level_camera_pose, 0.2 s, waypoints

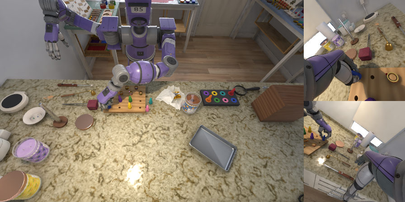R -491 487 680, 0 100 0, -7 0 -100, 96, tips 15 -12 123, 21 106 124, 4 106 125, -13 107 122. L -223 645 425, 0 100 0, 84 0 55, 9, tips 14 -33 124, 24 -55 125, 7 -59 125, -10 -40 63. Base. Camera 694, 3 82 58, 100 -4 0
R377622420500600500493500400096t500500500i500500500m500500500r500500500 L444661356500600500584500555009t500500500i500500500m500500500r500500500 B500500500

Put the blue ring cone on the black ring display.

L446654357500600500583500556000t501490497i499506498m499507497r500500497
